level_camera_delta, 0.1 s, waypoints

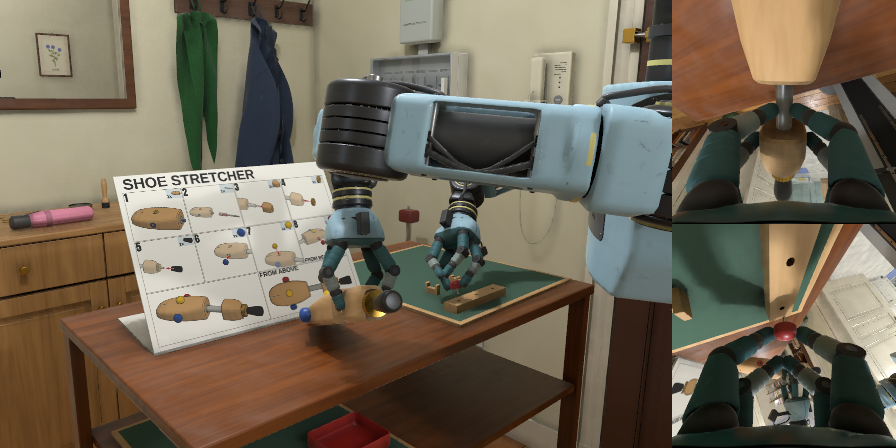R 210 318 1031, -28 63 -72, 70 -38 -60, 19, tips 18 -16 131, 19 19 131, -19 5 131, -19 -7 131. L 30 283 803, 4 94 -34, 95 7 31, 9, tips 19 13 130, 19 -13 130, -19 -32 131, -19 31 131. Base. Camera 387, 0 21 98, 100 0 0

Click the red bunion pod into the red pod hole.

R500495500500499500485t500506498i500491498m500492497r500508497 L500499500498500500491t500485494i500523489m500534487r500467488 B500500500
